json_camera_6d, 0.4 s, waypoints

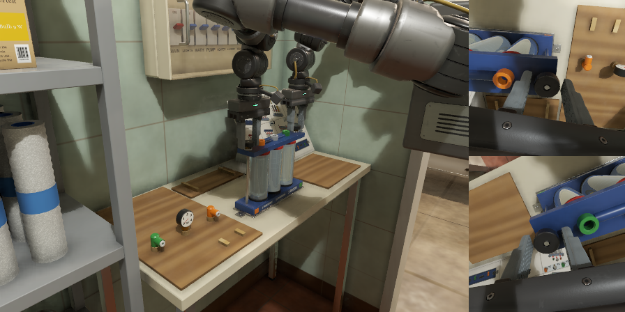R 200 -98 1087, -1 94 34, -76 21 -61, 41. L 39 -37 915, -1 94 34, -77 21 -60, 41. Base. Camera 481, 1 -94 -34
{"right": {"position": [0.200, -0.098, 1.087], "rotation": [0.647, 0.263, -0.716, -0.763, 0.210, -0.612], "gripper": 0.041}, "left": {"position": [0.039, -0.037, 0.915], "rotation": [0.637, 0.264, -0.724, -0.770, 0.210, -0.602], "gripper": 0.041}, "base": [0.000, 0.000, 0.000]}

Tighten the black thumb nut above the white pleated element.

{"right": {"position": [0.200, -0.098, 1.087], "rotation": [0.643, 0.264, -0.718, -0.765, 0.209, -0.609], "gripper": 0.021}, "left": {"position": [0.038, -0.037, 0.916], "rotation": [0.635, 0.262, -0.726, -0.772, 0.209, -0.600], "gripper": 0.021}, "base": [0.000, 0.000, 0.000]}
